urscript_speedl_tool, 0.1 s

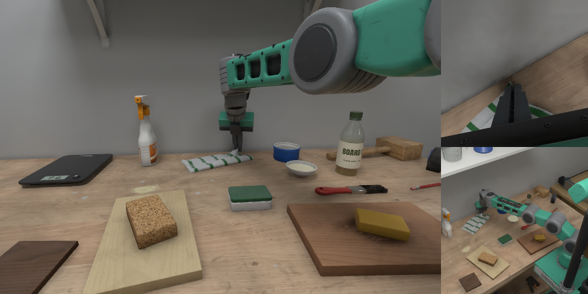R 63 241 771, 9 89 45, 98 0 -21, 3. Camera 1150, 0 30 95, 100 1 0

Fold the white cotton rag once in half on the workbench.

speedl(in_tool([-0.014, 0.009, 0.003, -0.03, -0.06, 0.08]), a=5)
rq_move(244)
